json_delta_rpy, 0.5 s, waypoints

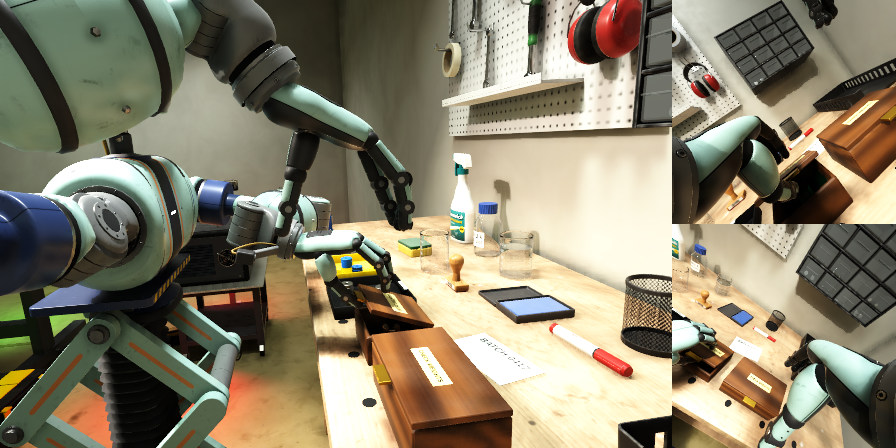R 391 -390 248, 0 0 -100, 100 1 0, 96, tips 15 -12 123, 21 106 124, 4 106 125, -13 107 122. L 454 -206 95, 51 -12 -85, -82 20 -53, 36, tips 15 -21 125, 21 -72 125, 4 -72 125, -12 -72 122. Camera 342 -791 327, 11 97 -20, 99 -12 -6

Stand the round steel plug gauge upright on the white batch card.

{"right": {"position": {"x": 0.2, "y": 0.0, "z": -0.1}, "rotation": {"roll": 0.1, "pitch": 0.0, "yaw": -0.1}}, "left": {"position": {"x": 69.5, "y": 0.8, "z": 50.9}, "rotation": {"roll": 4.8, "pitch": 19.9, "yaw": 5.7}, "grip": 0.36, "thumb": {"thumb_x": 0.1, "thumb_y": -0.2, "thumb_z": 0.0}, "index": {"index_x": -0.1, "index_y": 0.0, "index_z": 0.7}, "middle": {"middle_x": 0.0, "middle_y": 0.4, "middle_z": 0.2}}}
